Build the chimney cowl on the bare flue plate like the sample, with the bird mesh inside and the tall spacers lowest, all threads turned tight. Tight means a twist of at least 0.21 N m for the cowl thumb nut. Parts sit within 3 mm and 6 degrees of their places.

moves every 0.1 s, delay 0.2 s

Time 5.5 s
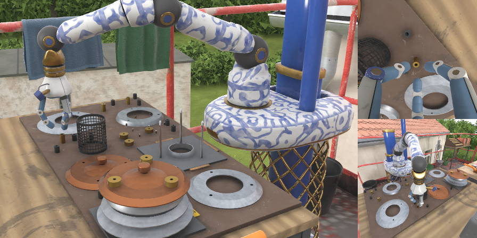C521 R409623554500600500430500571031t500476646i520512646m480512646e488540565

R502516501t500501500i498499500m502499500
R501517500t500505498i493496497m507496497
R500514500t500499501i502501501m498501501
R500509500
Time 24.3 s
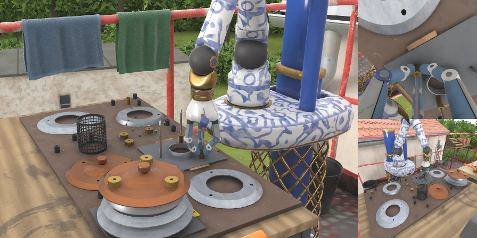C521 R514630524500600500414500550013t500486647i512507647m487508647e546501562

Ri506503500m496502500
Rt500497500
R500497500t500497500i503501500m498501500
R500491500i502501500
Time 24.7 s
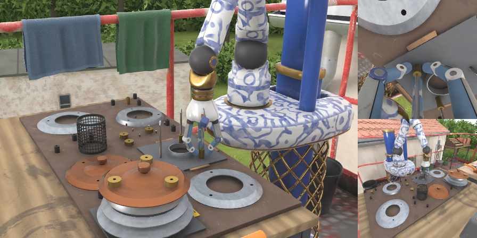C521 R514630524500600500414500550025t500479647i517510647m482511647e546501562

R500480500
R500466501
R500457501
R500455501
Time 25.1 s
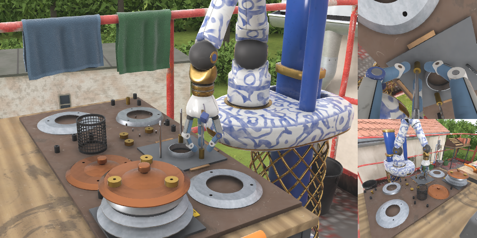C521 R514625524500600500414500550030t500477647i520511647m480512647e547500566

R498460503
R495471509
R490483517
R483492527
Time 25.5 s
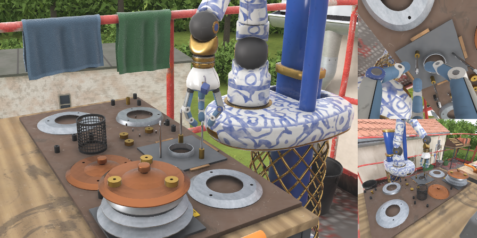C521 R514606525500600499414500550031t500476647i520512647m480512647e551495580

R478498536
R475499541
R473500543
R473502544
